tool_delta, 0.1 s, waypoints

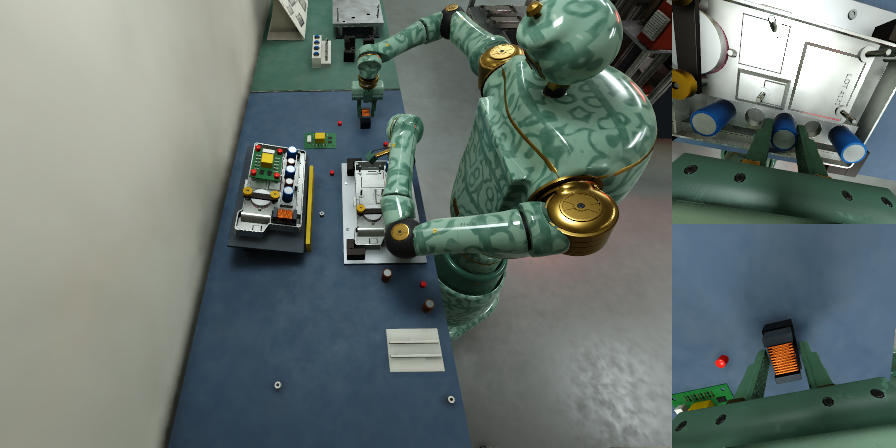R 104 772 1006, 1 100 -1, 100 -1 0, 40. L 168 750 637, 0 100 0, -1 0 100, 28. Base. Camera 819, -1 84 55, 100 1 0

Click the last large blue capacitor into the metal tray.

R500499502500501500499 L500500500500500500490 B500500500
